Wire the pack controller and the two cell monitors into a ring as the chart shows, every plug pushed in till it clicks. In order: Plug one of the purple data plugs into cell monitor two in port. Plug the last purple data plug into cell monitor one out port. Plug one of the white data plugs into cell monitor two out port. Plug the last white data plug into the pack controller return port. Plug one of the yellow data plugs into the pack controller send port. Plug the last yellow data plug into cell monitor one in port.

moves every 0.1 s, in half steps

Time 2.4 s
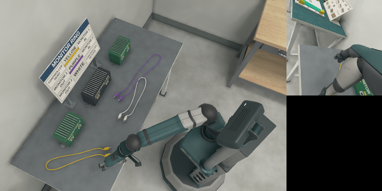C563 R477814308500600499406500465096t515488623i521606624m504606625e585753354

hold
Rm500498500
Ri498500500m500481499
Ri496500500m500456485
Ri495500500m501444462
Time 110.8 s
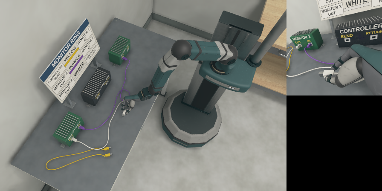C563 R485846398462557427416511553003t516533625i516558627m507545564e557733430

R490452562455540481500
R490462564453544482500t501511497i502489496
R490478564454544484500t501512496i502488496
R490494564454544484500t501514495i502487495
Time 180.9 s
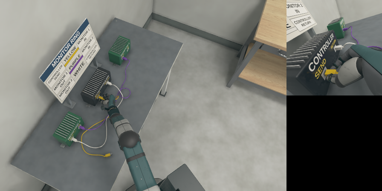C563 R446852421422550538546506588002t514536624i516560625m507545563e497760322

R476498501
R472498503t505529487i506469485
R474500502500498500500
R474498502
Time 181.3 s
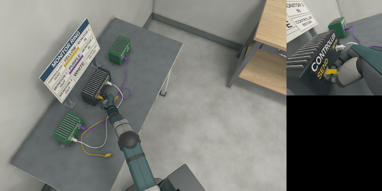C563 R445852421422550537546506589001t513537623i515561625m507545563e496761322

R472500503
R472500503503498500500
hold
hold
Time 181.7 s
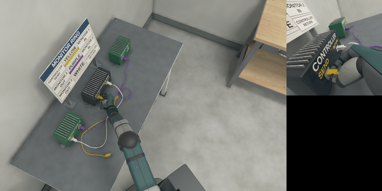C563 R444852421421549537546506589001t511538623i515561626m507545563e496761322

R486502501t506522491i505472488
R494502499501500502500t506518493i504476490
R500502500t505515495i503479492
R503500500500500500500t504513496i501481493
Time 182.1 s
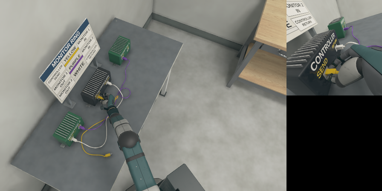C563 R445852421421549538546506589001t514537623i521561626m507545563e496760322

R502496499t502512496i497483494
R503500498500500500500t504511496i502485495
Rt504511497i502486496
R503500498t504510497
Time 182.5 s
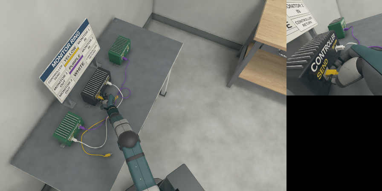C563 R445852421422549538546506588003t513535624i516561626m507545563e496760322

Rt503510497i501487496
R503500498i501488496
Rt502508498i501491497
Rt501503499i501497499
R502500496t500499500i500501500
